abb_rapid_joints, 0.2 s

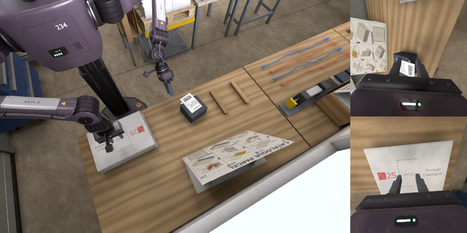R joints 98 7 -108 82 -74 11 165, 485 13 162, -1 1 -100, 1 -100 -1, 38. L joints 96 118 -128 141 -26 -34 -2, 364 357 151, 62 3 -78, -78 -3 -62, 38. Torso joints 834. Base. Camera 803 160 908, -36 19 -91, 45 89 1
T_ROB_R: MoveAbsJ [98.1,7.2,-108.3,82.2,-73.5,10.7,164.8], vmax, fine, tool0;
T_ROB_R: g_MoveTo 37.8;
T_ROB_L: MoveAbsJ [96.2,118.5,-127.9,140.7,-26.0,-33.7,-2.4], vmax, fine, tool0;
T_ROB_L: g_MoveTo 38.3;
Set_torso [833.7];
Set_base [0.0,0.0,0.0];

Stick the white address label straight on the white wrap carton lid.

T_ROB_R: MoveAbsJ [98.3,7.1,-108.3,82.0,-73.8,11.0,164.7], vmax, fine, tool0;
T_ROB_R: g_MoveTo 34.8;
T_ROB_L: MoveAbsJ [88.7,121.6,-130.8,141.2,-7.8,-31.9,-14.4], vmax, fine, tool0;
Set_torso [831.6];
